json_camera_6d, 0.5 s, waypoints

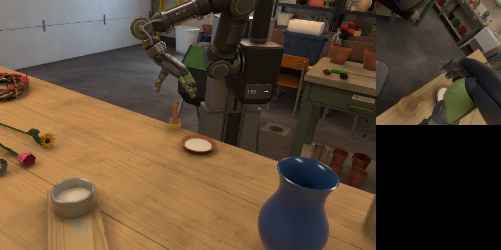R -38 -108 991, -7 90 43, 98 14 -13, 83, tips 16 -8 110, 25 106 106, 6 108 111, -11 108 107, -31 104 87. Camera 471, 7 -90 -44
{"arm": {"position": [-0.038, -0.108, 0.991], "rotation": [0.181, -0.411, 0.894, 0.981, 0.144, -0.133], "gripper": 0.083, "thumb": [0.016, -0.008, 0.110], "index": [0.025, 0.106, 0.106], "middle": [0.006, 0.108, 0.111], "ring": [-0.011, 0.108, 0.107], "little": [-0.031, 0.104, 0.087]}}

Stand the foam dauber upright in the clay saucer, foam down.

{"arm": {"position": [-0.036, -0.107, 0.993], "rotation": [0.181, -0.418, 0.890, 0.981, 0.143, -0.133], "gripper": 0.083, "thumb": [0.016, -0.004, 0.112], "index": [0.025, 0.105, 0.107], "middle": [0.006, 0.105, 0.112], "ring": [-0.011, 0.105, 0.108], "little": [-0.029, 0.098, 0.090]}}
